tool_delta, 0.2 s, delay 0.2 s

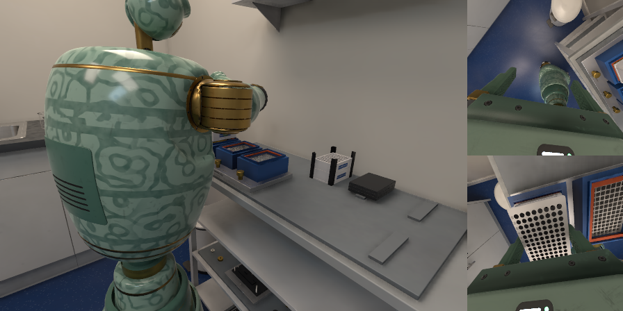R -60 266 1090, 0 100 0, 60 0 -80, 81. L -349 181 1100, 0 100 1, 96 0 -26, 110. Base. Camera 400, 0 33 94, 100 -1 0

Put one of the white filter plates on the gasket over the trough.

R500500510500500500487 L500500500 B500500500
